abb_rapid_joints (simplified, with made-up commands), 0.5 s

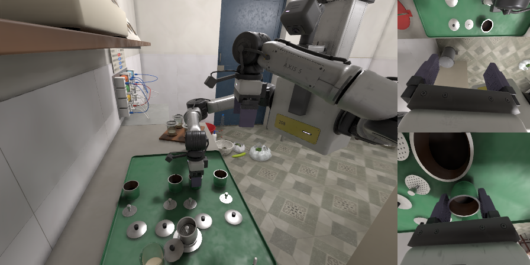R joints 78 25 -86 91 -101 89 -95, 546 -78 845, 0 0 -100, -33 -94 0, 56. L joints 110 25 -80 96 111 -106 45, 475 71 1153, 0 0 -100, -52 -86 0, 94. Torso joints 242. Base. Camera 825 437 1329, -44 -79 -43, -88 48 2
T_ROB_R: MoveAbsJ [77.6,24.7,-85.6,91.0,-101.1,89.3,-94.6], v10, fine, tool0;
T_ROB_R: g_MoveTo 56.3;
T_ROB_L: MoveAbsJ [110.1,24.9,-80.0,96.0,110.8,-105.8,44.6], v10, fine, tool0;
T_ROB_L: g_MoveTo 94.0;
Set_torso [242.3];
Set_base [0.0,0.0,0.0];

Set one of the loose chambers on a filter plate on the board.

T_ROB_R: MoveAbsJ [80.5,31.4,-83.4,98.1,-97.7,92.6,-94.6], v150, fine, tool0;
T_ROB_R: g_MoveTo 47.0;
